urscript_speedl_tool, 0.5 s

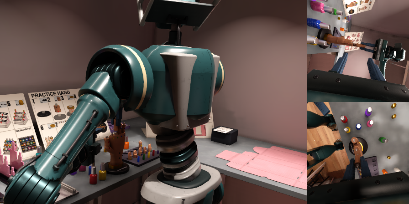R -129 317 1200, 0 100 0, -80 -1 61, 16. L -172 344 1046, 26 0 97, 0 -100 0, 56. Base. Camera 527, 1 18 98, 100 -7 0

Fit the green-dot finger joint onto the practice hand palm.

speedl(in_tool([-0.002, -0.002, 0.004, 0.00, 0.00, 0.00]), a=5) # right
rq_move(237) # right
speedl(in_tool([0.000, 0.000, 0.000, 0.00, 0.00, 0.00]), a=5) # left
rq_move(125) # left
set_base([0.000, 0.000, 0.000])
